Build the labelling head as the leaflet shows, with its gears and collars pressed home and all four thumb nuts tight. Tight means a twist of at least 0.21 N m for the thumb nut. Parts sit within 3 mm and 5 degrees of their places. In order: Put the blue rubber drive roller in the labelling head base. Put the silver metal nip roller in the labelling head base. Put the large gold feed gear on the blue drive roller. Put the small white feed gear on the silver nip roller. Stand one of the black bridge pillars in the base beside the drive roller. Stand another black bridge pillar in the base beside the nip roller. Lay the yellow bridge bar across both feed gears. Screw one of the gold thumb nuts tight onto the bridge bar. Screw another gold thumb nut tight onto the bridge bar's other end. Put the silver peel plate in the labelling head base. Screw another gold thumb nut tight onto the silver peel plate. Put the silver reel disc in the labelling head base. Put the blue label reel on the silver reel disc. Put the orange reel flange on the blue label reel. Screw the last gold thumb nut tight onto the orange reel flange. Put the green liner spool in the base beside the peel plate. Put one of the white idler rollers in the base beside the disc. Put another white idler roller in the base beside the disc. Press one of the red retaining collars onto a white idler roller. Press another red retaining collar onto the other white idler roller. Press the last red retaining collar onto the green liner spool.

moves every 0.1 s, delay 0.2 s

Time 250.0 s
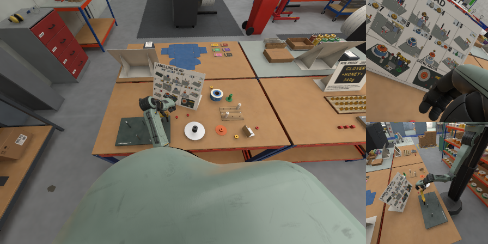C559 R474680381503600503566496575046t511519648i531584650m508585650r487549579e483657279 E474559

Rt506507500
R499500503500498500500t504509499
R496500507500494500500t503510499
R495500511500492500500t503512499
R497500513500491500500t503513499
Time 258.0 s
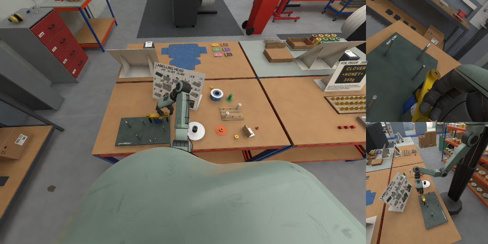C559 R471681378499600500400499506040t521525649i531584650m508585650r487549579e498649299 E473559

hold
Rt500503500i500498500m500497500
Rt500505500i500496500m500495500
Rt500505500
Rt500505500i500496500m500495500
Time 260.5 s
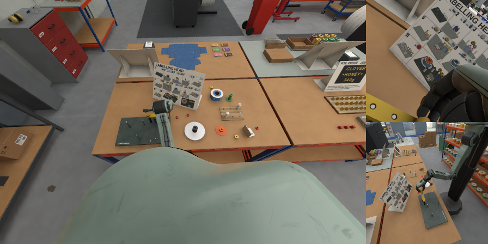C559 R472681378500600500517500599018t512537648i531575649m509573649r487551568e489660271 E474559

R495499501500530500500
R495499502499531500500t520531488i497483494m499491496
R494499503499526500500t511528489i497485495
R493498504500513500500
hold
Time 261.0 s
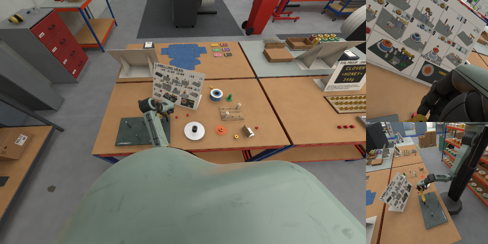C559 R472682377500600501570500572011t511541647i531576650m508566646r487551567e482658278 E474559

R494498505499500500500
hold
hold
R498501501500500500500
hold
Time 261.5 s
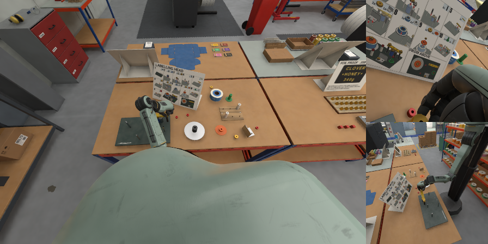C559 R472682377501600500578499563008t509544645i530576650m507565645r487551567e480657281 E473559

Rt513527490i498481494m500493498
hold
hold
R499501501500500500500
Rt513526490i496480493m499493497
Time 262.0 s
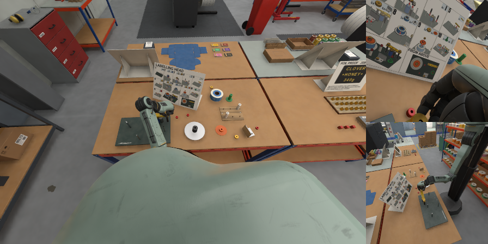C559 R473682377502600501578498562005t510545645i532576650m508562645r487551567e481657280 E474559

Rt513526490i496481494
hold
Rt513523491i496482494m500494497
Rt512510497i497491496m501503500r500499504
Rt508491502i499503499m501515503r500499508
Rt507482503i500509500m500515503r500500509
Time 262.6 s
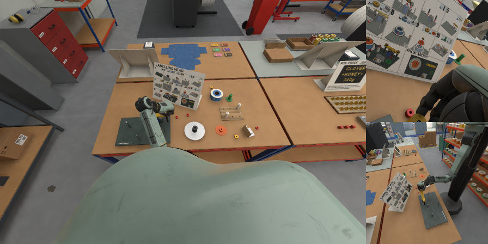C559 R473682376502600502579497561001t509548645i532574650m507562646r487551567e481657279 E474559

Rt508480503i500509500m500517503r500499507
Rt511483502i500507500r500498505
Rt506493501i499502500
Rt502500500
Rt499503500
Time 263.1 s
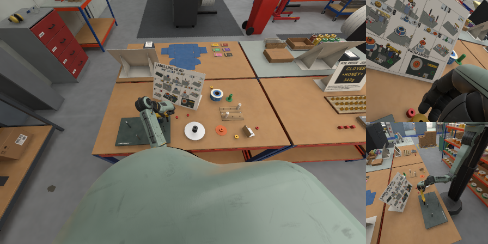C559 R473682376502600501579498562036t518528648i531584650m508582650r487549578e481657279 E474559

hold
R500500500
hold
hold
R498499502499484501500t499500500
R496498504499469502500
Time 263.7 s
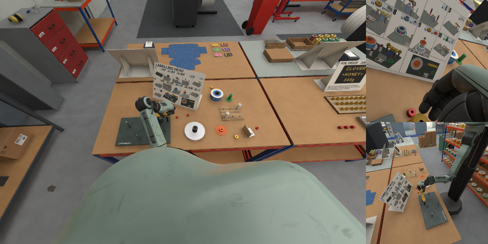C559 R473682376502600501579498562036t520528648i530584650m508584650r487548580e481657280 E474559

R497497503500465501500
R499498501500465500500
R500500500500465500500
R500500500500464501500
R500501500500464501500
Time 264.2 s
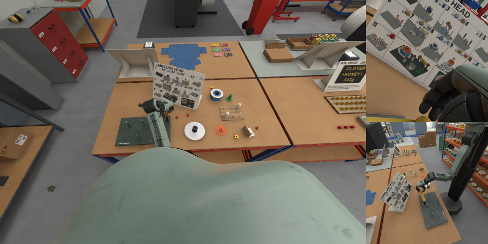C559 R471681378500600500539500592036t519528648i530584650m508584650r487548580e487659274 E473559

R501500500501465501500
R501500500501473501500t500502500i500497500m500497500
R500500500501487500500t500504500i500495500m500495500
hold
Rt500504500i500495500m500495500
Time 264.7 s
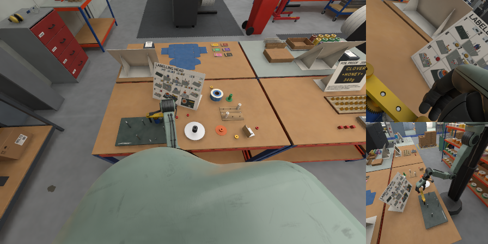C559 R471681378500600500477500597036t519529648i530583650m508583650r487548580e492660272 E474559

Rt500503500i500495500m500495500
Rt500500501i500495500m500495500
Rt500498500i500495500m501500500
Rt501511497i500495498m500495498r500500499
Rt502524493i499489496m499489495r500500496
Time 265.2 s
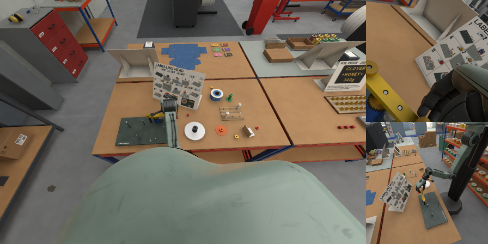C559 R471681378500600501474499597025t519532649i530576650m508576650r487548580e492660272 E474559

Rt503526492i498489496m499488495
R500499500500504500500t502522494m499490496r500500496
R500499500500513500500t503523493i498488496m500489496r500500497
R500499500500518500500r500500497
R500500500500519500500t505525492i498487496m499488495r500501497
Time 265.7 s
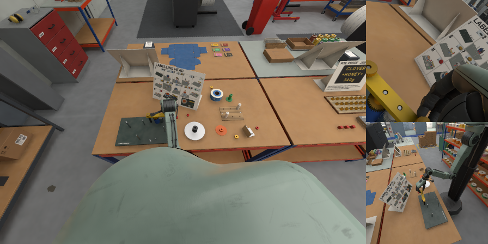C559 R471681378500600500476500597021t519535648i531574650m508575649r487548576e492660272 E474559

R501500500500520500500t506527491m499486494r500501497
R501500500500520500500t508530489i497487495m499484493r500501497
R501499500500522500500t510532489i497486495m499483493r500501497
R502499499499526500500t512532489m499483492
R502499499499529500500t514532489m499482492r500501498
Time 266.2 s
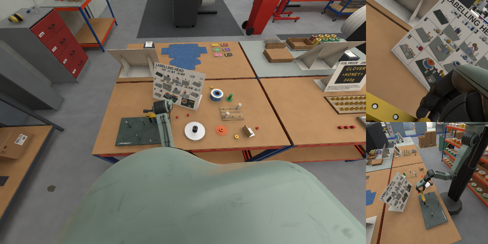C559 R471681378500600501512499599019t513535648i531572649m508576650r487549571e490660271 E474559

R501500500500530499500r500502499
R500499499500523499500t517531488i496486494
R499499500499511500500
Rt519530489i496483494
R498499500
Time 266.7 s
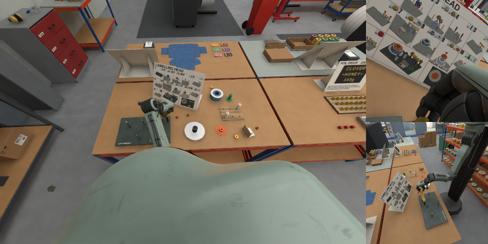C559 R471681378500600501558499582017t510537647i532573650m509573649r487552568e485659276 E474559

Rt520531489i496483494m498486494
R497499500500500500500t511516496i498491497m499493497
Rt499500500i500500499m501500500
Rt500499500m501501500
Ri500501500
R499500500t501499500m500500499
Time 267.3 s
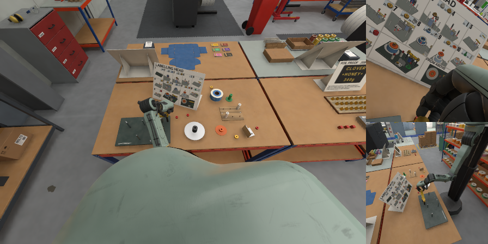C559 R471681378500600501560499580018t510537647i532574650m508573649r487552568e484658276 E474559

R499500500i499501500m500500499
Rt502495500i499504500m500505500r500500501
Rt507492501i499509500m500509500r500498505
Rt508493501i499508500m499510500r500497508
Rt506497501i499504500m499505501r500497508
Rt503500501m500501501r500499506
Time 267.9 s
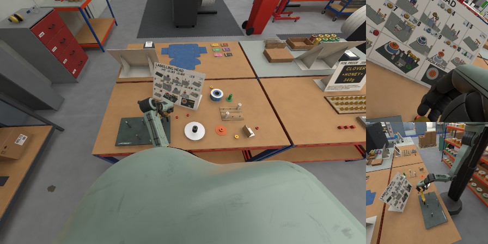C559 R471681378500600500560500580030t512531647i531580650m509580649r487551569e484658276 E474559

Rt502501500i500499500r500500504
Rm500499500
Rr500500501
Rt501500500
hold
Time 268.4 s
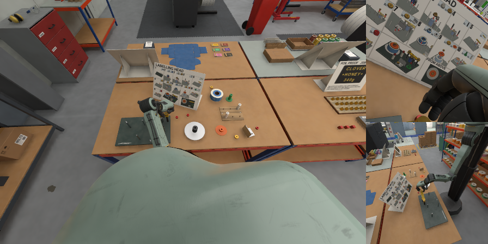C559 R471681378500600500560500580036t519529648i531584650m508584650r487549579e484658277 E474559

hold
R500497500
R500495500
R500492500
R501490500i500499500m500498500
R510491498500497500500t500504500i500496500m500495500
R521494494500493500500t500507500i500492500m500492500
R534495489500486500500t500510500i500491500m500495500
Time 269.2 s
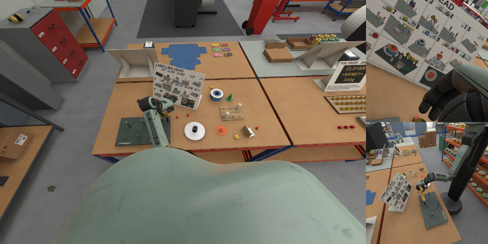C559 R471678378500600500560500580036t520529648i531584650m508584650r487549579e484658278 E474559

R544493486500480500500t500503500i500496500m500495500
R545492486500478500500t500503500i500497500m500496500
R542493487500478500500t500498500i500501500m500499500
R541493488500480500500t501508498i499495499m500497498r500500499
R540493488500482500500t500501500i500499500m500499500r500500501
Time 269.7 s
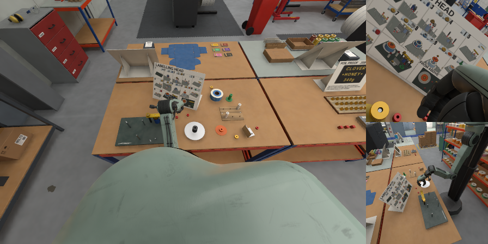C559 R490674372500600500534500594019t520536648i531575650m508575650r487549579e493661269 E474559

R535494490500485499500t500502500i500499500m500498500r500499500
R525496493500491499500t501511497i499495498m500494498r500500498
R514498496500496500500t499499500i500500501m500501500r499500500
R505499498499498500500t500502500i500499500m500499500r500501500
Rt499493502i501504501m500504501r500500502
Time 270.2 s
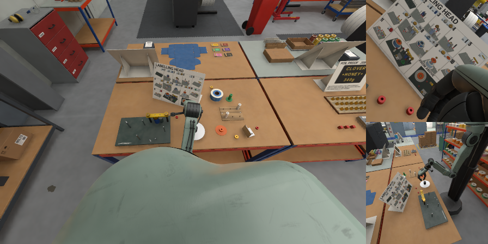C559 R510671366500600501503499600011t520541647i530572649m508571649r487548579e499662265 E474559

Rt500497501i501502500m500502501
hold
B500500501
B500500505
B500500511
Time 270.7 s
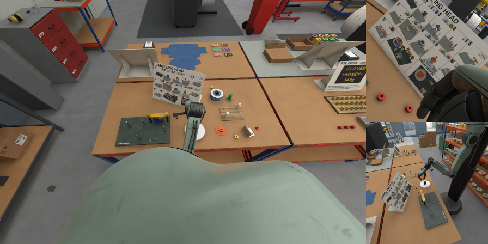C559 R511670365500600500501500600015t520540648i531573650m508573650r487549580e500661266 E474559

B500500518
B500500524
R499500500 B500500530
B500500536
R499500500 B500500541
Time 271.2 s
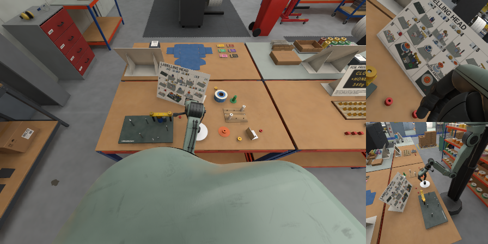C559 R511670365500600500501500600015t520539648i531573650m508574650r487548580e500661266 E473559

B500500546
B500500550
B500500554
B500500558
R499500500 B500500561
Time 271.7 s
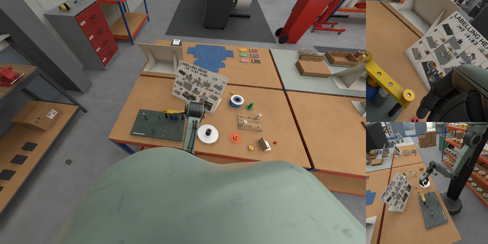C559 R511670365500600500501500600015t520539648i531573650m508574650r487548580e500661266 E474559

B500500563
B500500565
B500500567
B500500568
B500500567
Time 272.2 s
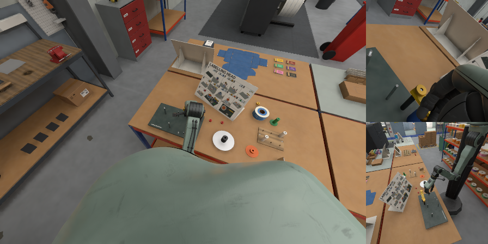C559 R511670365500600500501500600015t520539648i531573650m508574650r487548580e500661266 E474559

B500500566
B500500566
B500500564
B500500561
B500500558
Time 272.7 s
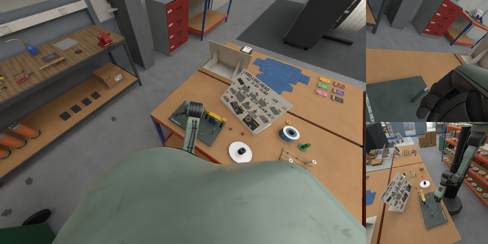C559 R511670365500600500501500600015t520539648i531573650m508574650r487548580e500661266 E474559

B500500555
B500500551
B500500546
B500500541
R501500500 B500500536
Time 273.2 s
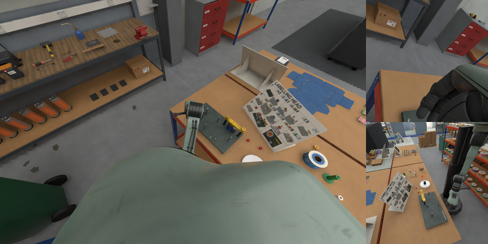C559 R511670365500600500501500600015t520539648i531573650m508574650r487548580e500661266 E474559

B500500531
B500500524
B500500518
R501500500 B500500512
B500500506
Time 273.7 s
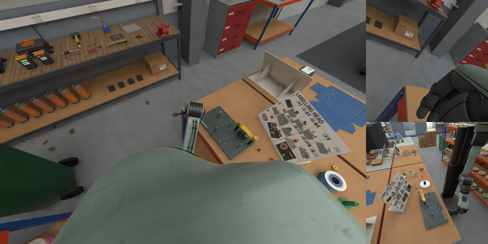C559 R511671365500600500501500600015t520539648i531573650m508574650r487548580e500661266 E474559

B498500500
B493500496
B486500492
B480500489
R501498497501500500500 B474500486
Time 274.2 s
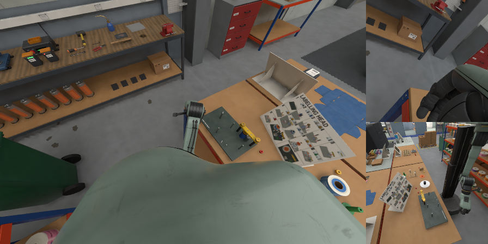C559 R511671365500600500501500600015t520539648i531573650m508574650r487548580e500661265 E474559

R501499498 B468500483
B463501481
B458501478
B453501477
R501499499 B449501475
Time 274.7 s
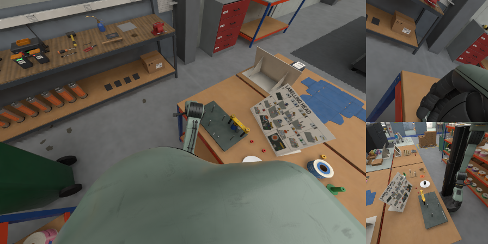C559 R511671365500600500501500600015t520539648i531573650m508574650r487548580e500662265 E474559

B445501473
B442502471
B440502469
B439502470
B438502470
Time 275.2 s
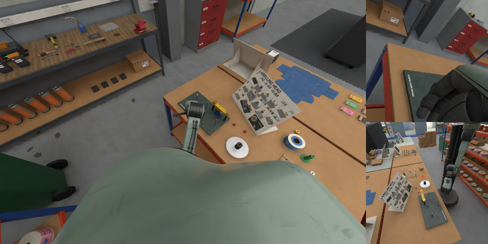C559 R511671365500600500501500600015t520539648i531573650m508574650r487548580e500662265 E474559

B437502469
B437502469
B438502469
B440502470
B443502472
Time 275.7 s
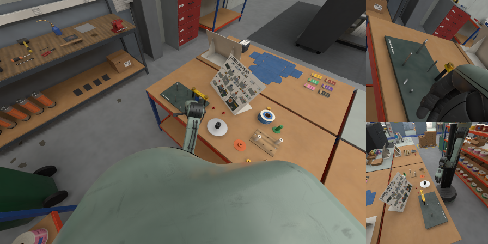C559 R511670365500600500501500600015t520539648i531573650m508574650r487548580e500662266 E473559

B445502473
B448501475
B453501478
B457501478
B462501480
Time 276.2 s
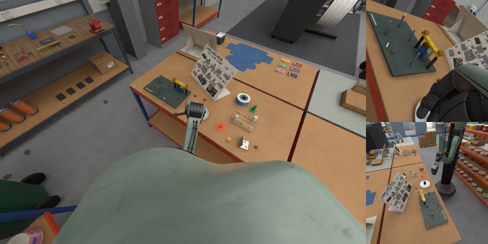C559 R511670365500600500501500600015t520539648i531573650m508574650r487548580e500662266 E473559

R499501501 B467501484
B473501488
B479500491
B486500493
B492500495
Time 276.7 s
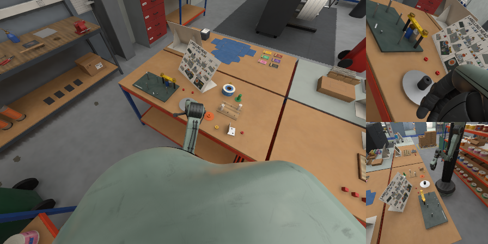C559 R511670365500600501501499600015t520539648i531573650m508574650r487548580e499662266 E473559

hold
hold
R499500501
hold
hold
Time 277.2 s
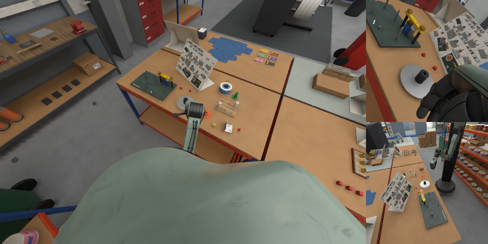C559 R511671365500600500501500600015t520539648i531573650m508574650r487548580e500662265 E473559

R503494500500498500500
R509490500500495500500
R522491500500491500500
R535496500500487500500
R546502499500482500500
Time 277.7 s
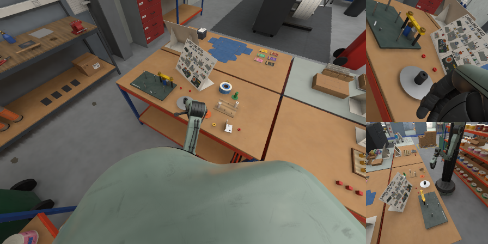C559 R513668365500600501498499600015t520539648i531573650m508574650r487548580e501661268 E474559

R551507499499477500500
R552510500499475500500
R551513500500473500500
R549514499500473500500
R546513499500475500500
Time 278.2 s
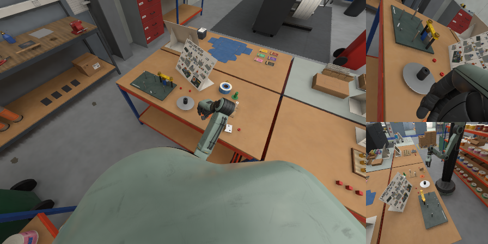C559 R537670365500600500461500592015t520539648i531573650m508574650r487548580e515657277 E474559

R543513499500477499500
R539513500500480499500
R534513500500482499500
R532514500500483499500
R531514499500485499500
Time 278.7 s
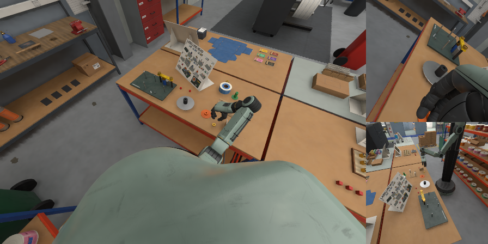C559 R563678365499600500423499564015t520539648i531573650m508574650r487548580e534646288 E474559

R527514500500487499500
R524516500500489499500
R521516500500490499500
R515515500500492499500
R508512500500495499500
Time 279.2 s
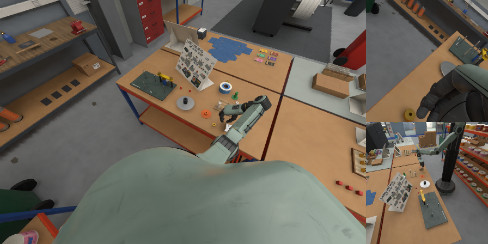C559 R579686364499600500408499540015t520539648i531573650m508574650r487548580e548632297 E473559

R503508499
R500503499500499499500
hold
hold
hold
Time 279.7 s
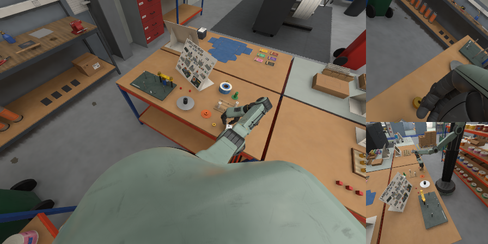C559 R583692364500600500405500532015t520539648i531573650m508574650r487548580e553626300 E474559

R501503501
R501507501
R500512500
R500516500
R500513500
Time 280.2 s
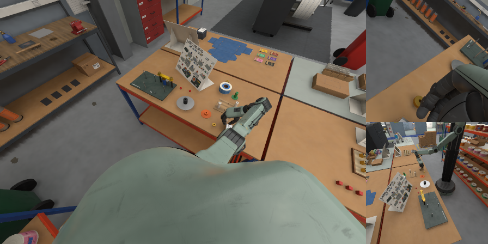C559 R584694364500600500405500531015t520539648i531573650m508574650r487548580e553625301 E474559

R500508500501499500500t500501500i500499500m500498500
R500505500t500504500i500496500m500495500
R500502500m500495500
R500501500i500496500m500495500
R500501500t500503500i500495500m500495500
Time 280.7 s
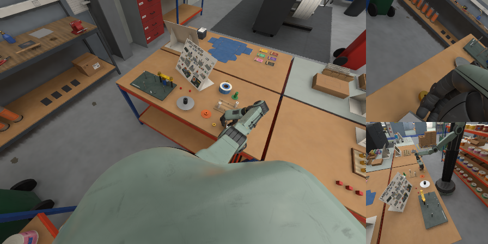C559 R584700364500600500405499531012t520540648i531572650m508572650r487548580e554624302 E474559

Rm500495500
Rt499503501i499495500m500495500
R500500500t499501500i499495500m500500499
Rt500505498i499498499m500497498r500500499
Rt502512495i499496497m499494496r500500496
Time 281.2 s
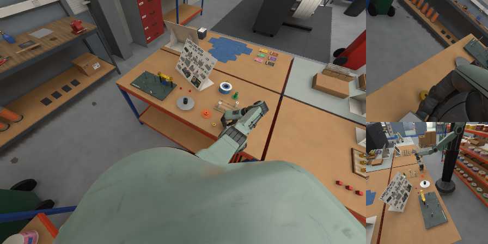C559 R584700364500600501405500531002t520544649i531566650m508565651r487548580e554623302 E474559

R500498500t502517493i498494496m499491496
R500495500t502516494r500500496
R500491500i498493498r500500497
R499488500r500500497
R495482501500501499500m499493497r500500497
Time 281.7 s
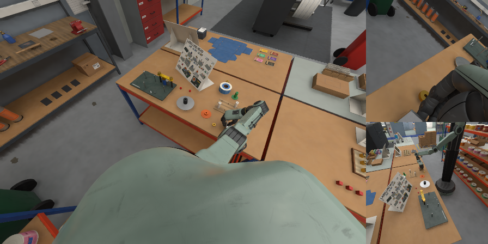C559 R584700364500600501405500531000t520546648i530565649m508564649r487549576e554624302 E473559

R490477502r500501497
R479477504499502500500
R468480507499503500500m500494497r500501497
R460484508500503500500
R449488511500503500500r500501497
